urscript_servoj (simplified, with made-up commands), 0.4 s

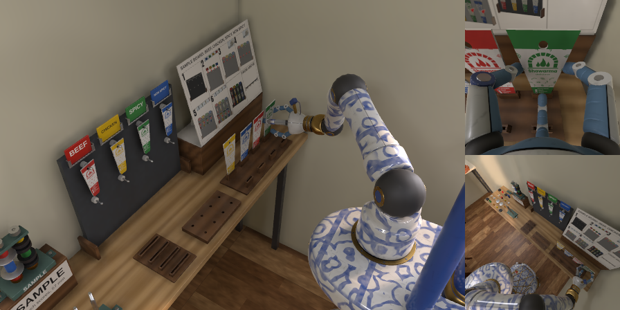R joints 47 72 -12 80 -58 -65 152, 591 -439 103, 95 -4 -30, -18 -86 -48, 72, tips 0 -43 146, 38 22 147, -38 22 146. Torso joints 593. Base. Camera 38 791 1088, 39 -65 -65, -86 -51 0
servoj([0.8283, 1.2648, -0.2175, 1.3904, -1.0064, -1.1335, 2.6478])
rq_move(127)
set_thumb([0.000, -0.043, 0.146])
set_index([0.038, 0.022, 0.147])
set_middle([-0.038, 0.022, 0.146])
set_torso([0.593])
set_base([0.000, 0.000, 0.0000])

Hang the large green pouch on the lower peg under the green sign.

rq_move(164)
set_thumb([0.000, -0.039, 0.145])
set_index([0.033, 0.019, 0.146])
set_middle([-0.032, 0.019, 0.146])
set_base([0.000, 0.000, 0.0001])
